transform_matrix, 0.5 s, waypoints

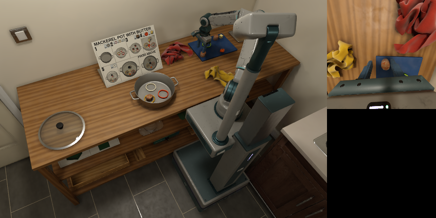R 574 -128 112, 0 1 -100, 99 10 0, 52. Base. Camera -474 727 1207, 51 -28 -81, -44 -90 3
matrix: -0.102 0.995 -0.004 0.574 0.995 0.102 0.007 -0.128 0.007 -0.003 -1.000 0.112; gripper: 0.052
base: 0.000 0.000 0.000

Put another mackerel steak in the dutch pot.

matrix: -0.102 0.995 0.001 0.592 0.995 0.102 -0.001 -0.173 -0.001 0.001 -1.000 0.078
